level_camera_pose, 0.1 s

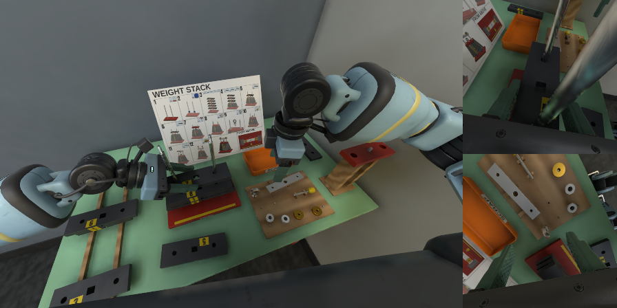R 121 334 254, 0 100 0, -7 0 -100, 74. L -116 378 240, 81 52 27, 31 0 -95, 56. Base. Head -7 49. Camera 518, 0 75 66, 100 0 0
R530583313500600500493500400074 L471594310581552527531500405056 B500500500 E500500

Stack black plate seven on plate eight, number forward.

L471601310581552527531500405046
